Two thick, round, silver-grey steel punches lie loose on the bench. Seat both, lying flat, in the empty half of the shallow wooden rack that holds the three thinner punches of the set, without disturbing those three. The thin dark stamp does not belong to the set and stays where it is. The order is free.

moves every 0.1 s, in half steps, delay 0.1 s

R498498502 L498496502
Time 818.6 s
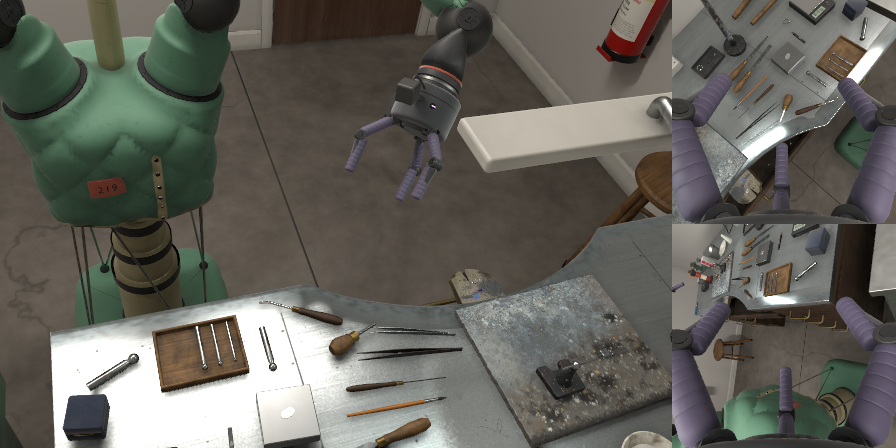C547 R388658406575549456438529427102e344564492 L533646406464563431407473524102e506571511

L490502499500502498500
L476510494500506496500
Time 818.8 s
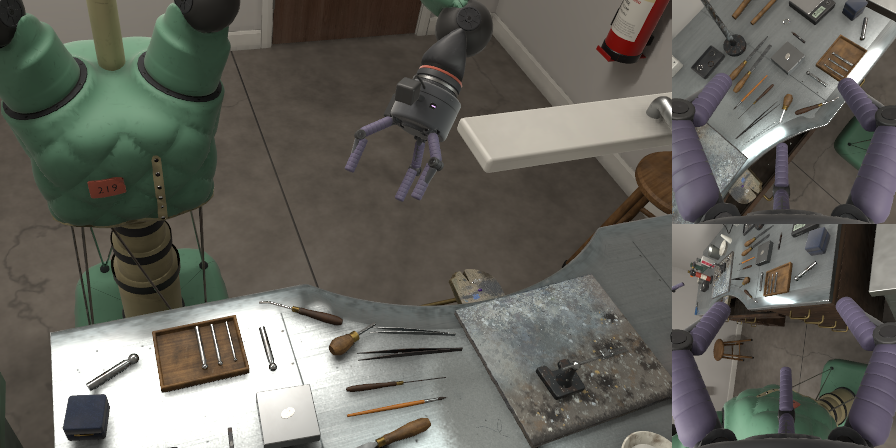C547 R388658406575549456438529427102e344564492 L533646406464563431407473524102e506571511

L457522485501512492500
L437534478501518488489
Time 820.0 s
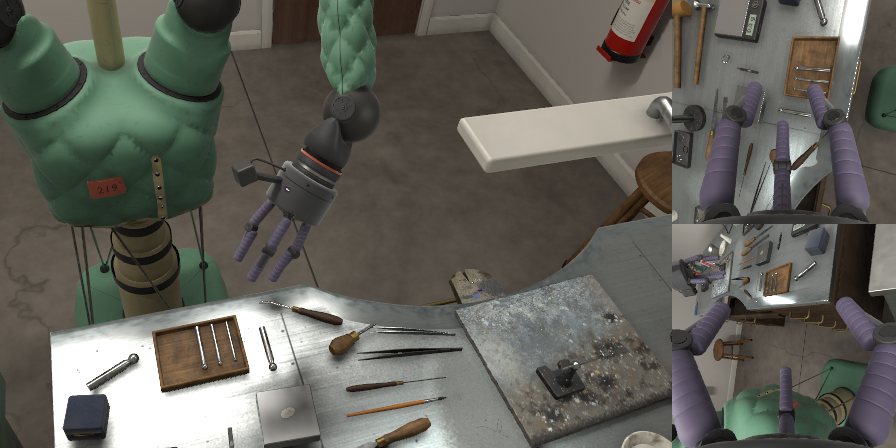C547 R388658406575549456438529427102e344564492 L487674388455575451429503570048e502578489

L404554466491534479500
L406554468489534479491
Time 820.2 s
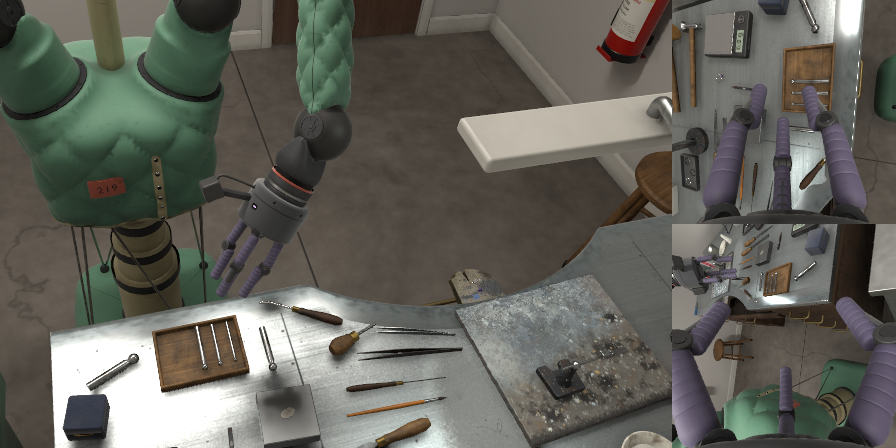C547 R388658406575549456438529427102e344564492 L480678386455576454435508576037e500579486

L408552468489534479500
L408552468489534479500
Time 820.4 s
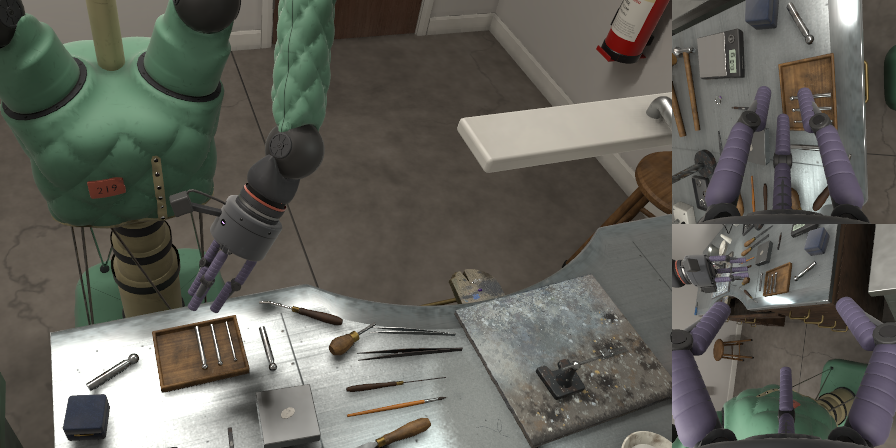C547 R388658406575549456438529427102e344564492 L472684382455578456444514582031e498582480

L414550468487530479500
L424544471487526481500
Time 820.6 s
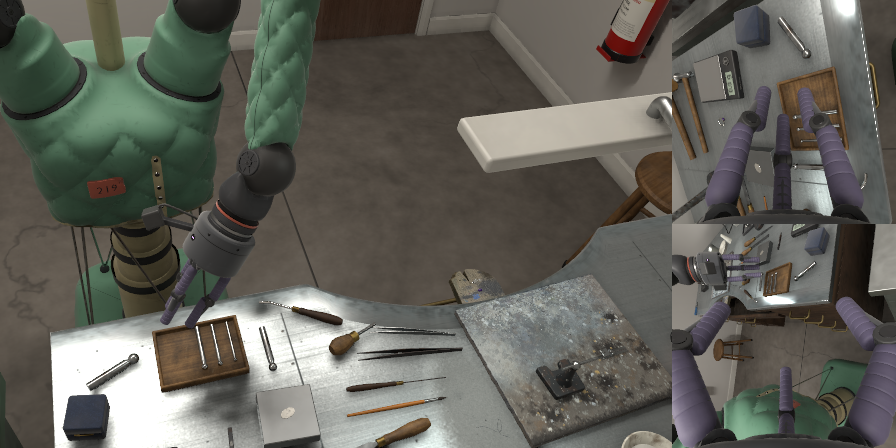C547 R388658406575549456438529427102e344564492 L461690378456580459457522588031e493586471

L439534480491522485500
L457522485493516492500
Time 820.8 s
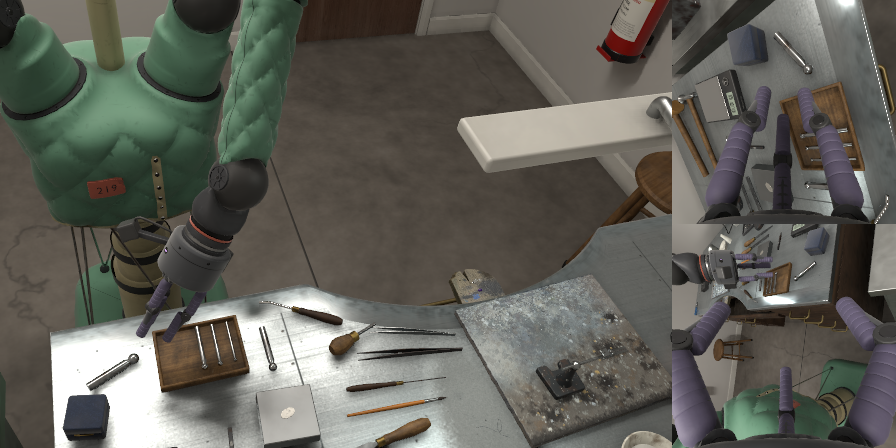C547 R388658406575549456438529427102e344564492 L456693376457581459464526589031e491587469

L474512492494510496500
hold
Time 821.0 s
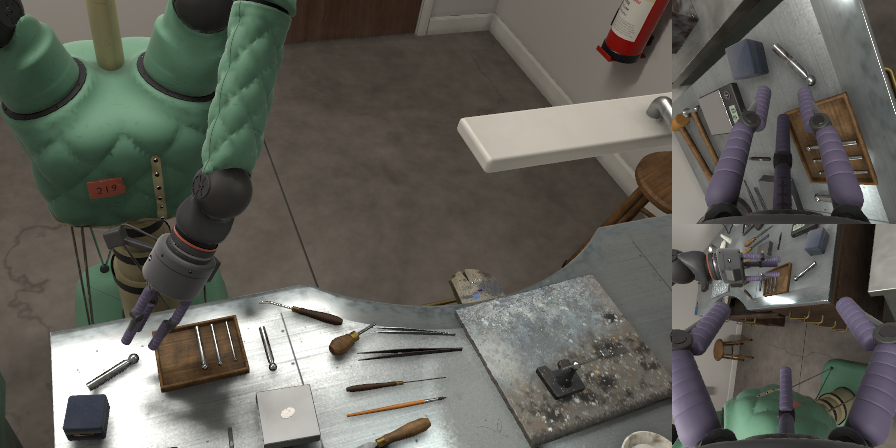C547 R388658406575549456438529427102e344564492 L452696375457581460469529591031e488589465

hold
L500496502500500500500
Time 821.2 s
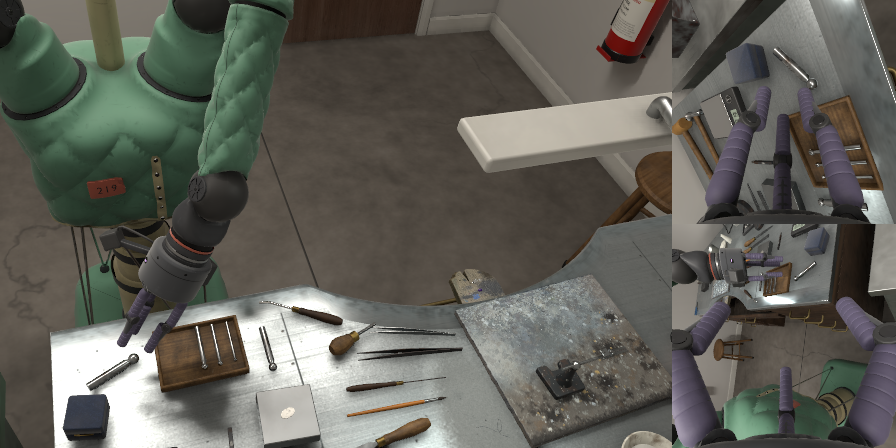C547 R388658406575549456438529427102e344564492 L452696375457581459470530591031e488589465

hold
hold
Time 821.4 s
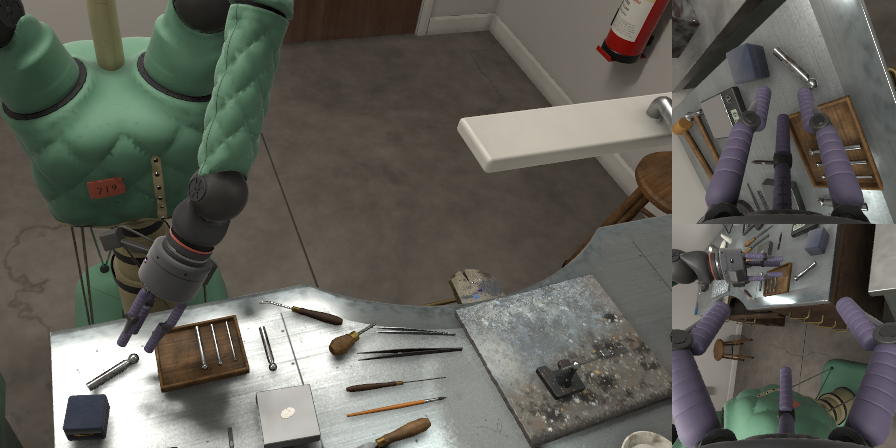C547 R388658406575549456438529427102e344564492 L452696375457581460470530591031e488589465

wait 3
L502496506
L502494506
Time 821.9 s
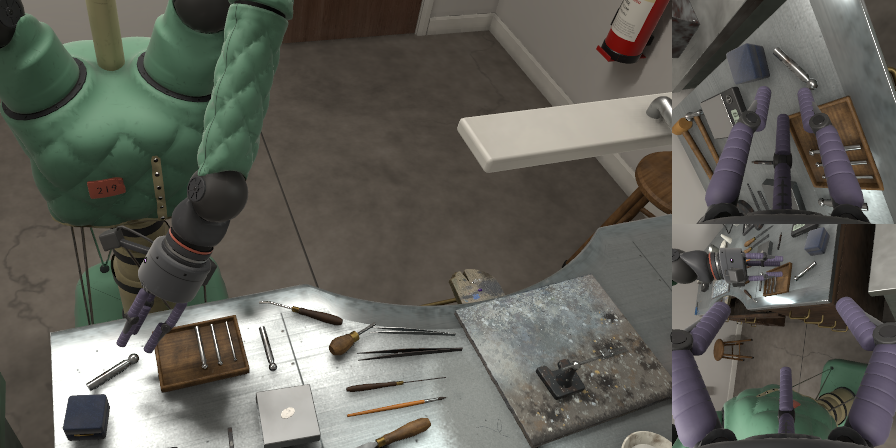C547 R388658406575549456438529427102e344564492 L452696375457581460470529591031e488589465

hold
hold
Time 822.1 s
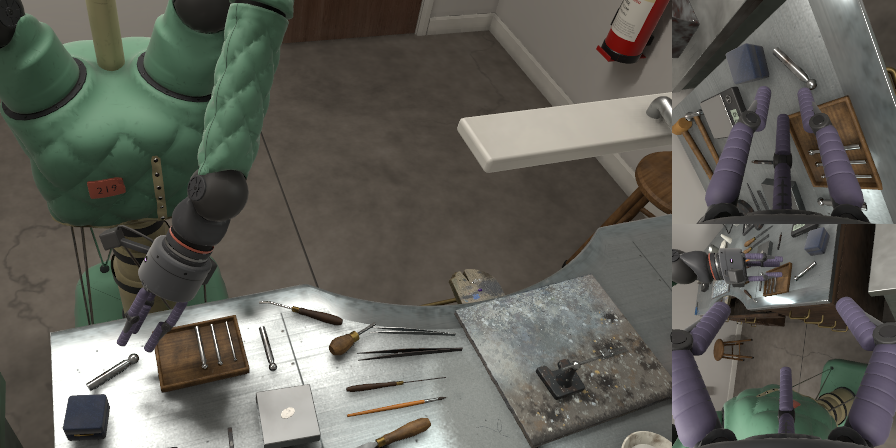C547 R388658406575549456438529427102e344564492 L452696375457581460470529591031e488589465

hold
L490508495
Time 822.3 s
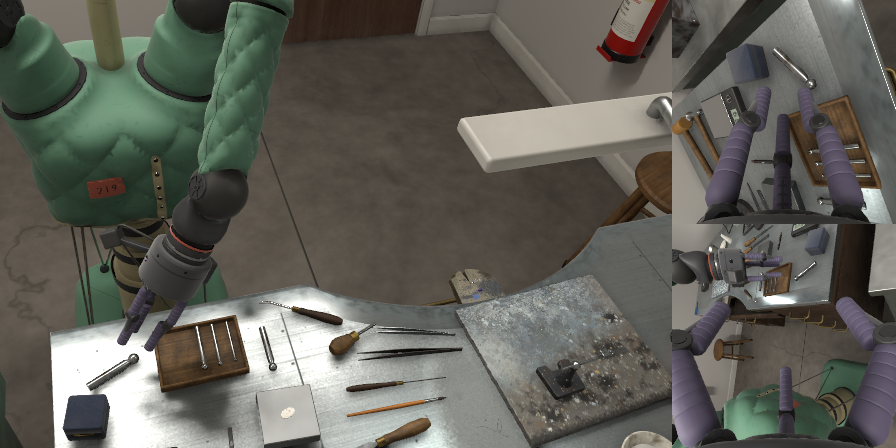C547 R388658406575549456438529427102e344564492 L452695375457581460470529591031e488589465

L477520490
L461536483500502500500
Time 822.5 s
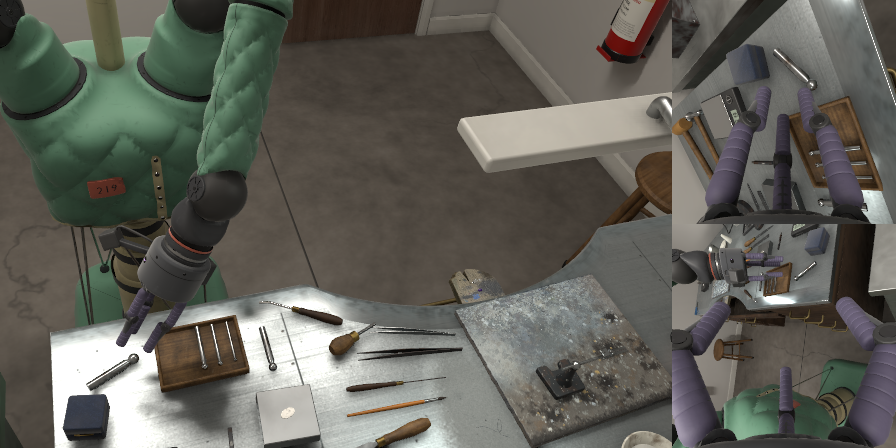C547 R388658406575549456438529427102e344564492 L451696374457581460470529591031e488589465

L451546479
L459552481
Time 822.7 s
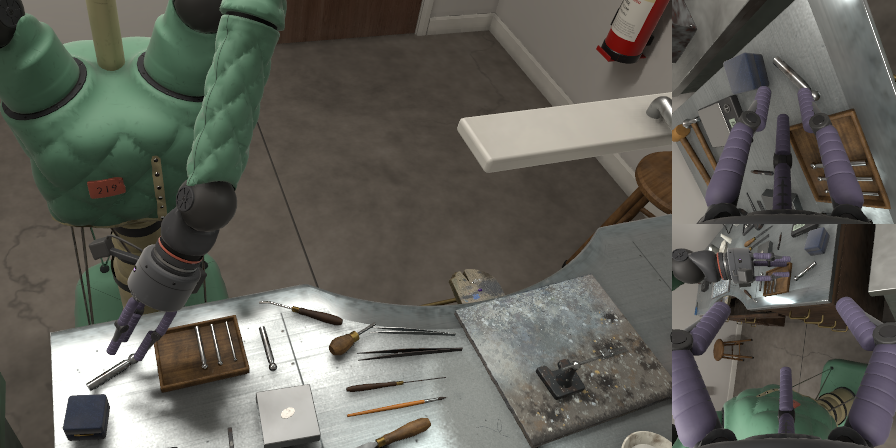C547 R388658406575549456438529427102e344564492 L446701372457581460471529591031e485593460

L471550486
L484538493
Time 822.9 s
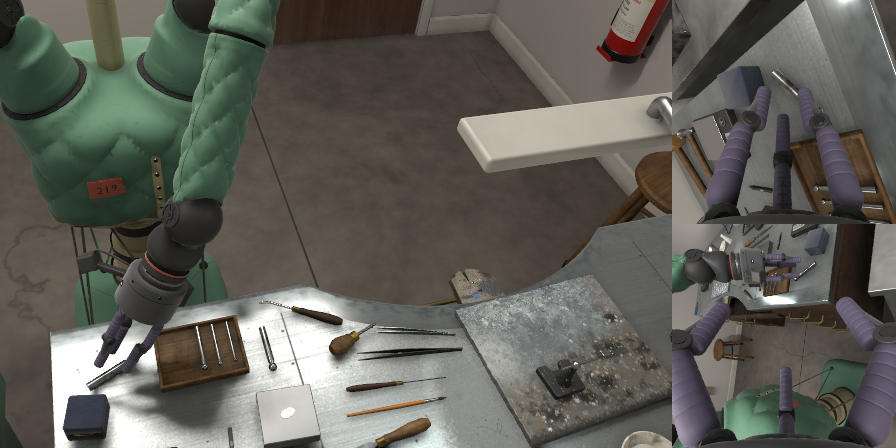C547 R388658406575549456438529427102e344564492 L443705370457581460471529591031e484595458

R502496504 L494526498
L498514500
